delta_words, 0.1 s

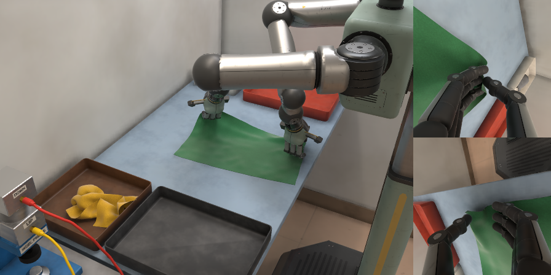R 339 895 1259, 32 85 42, -50 53 -69, 38, tips 0 -28 145, 23 27 146, 0 27 146, -23 27 146. L 12 854 1424, -12 79 60, -13 -61 78, 0, tips 0 10 143, 23 2 145, 0 -7 148, -23 0 145. Base. Camera 933, 0 56 83, 100 0 0

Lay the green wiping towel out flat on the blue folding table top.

R left 3 up 11 near 3 tipnear 2 ccw 1 tipleft 1 open 1t500500500i500500500m500500500r500500500 L right 0t500497499i500500500m500507497r500500500 B500500500
